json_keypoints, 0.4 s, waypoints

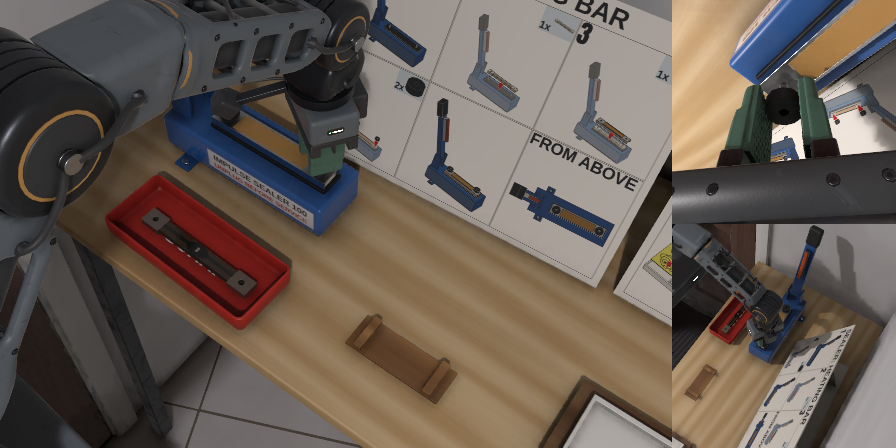R 562 22 107, 0 0 -100, 50 86 0, 24. Camera 107 -375 815, 45 37 -81, 65 -76 2
{"arm": {"points": [561.6, 22.5, 226.8, 550.9, 3.5, 106.8, 573.0, 41.4, 106.9]}}

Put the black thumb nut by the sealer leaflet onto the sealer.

{"arm": {"points": [560.9, 22.1, 223.5, 552.0, 6.0, 103.4, 570.8, 38.1, 103.5]}}
